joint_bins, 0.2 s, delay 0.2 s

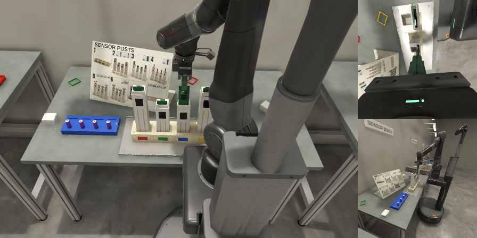R joints -38 13 114 0 53 -52, 341 132 309, 0 -1 -100, -100 1 0, 1. Torso joints 499. Base. Camera -431 152 926, 70 0 -72, 2 -100 2

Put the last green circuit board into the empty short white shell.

128 140 135 128 109 128 0 128 128 128 128
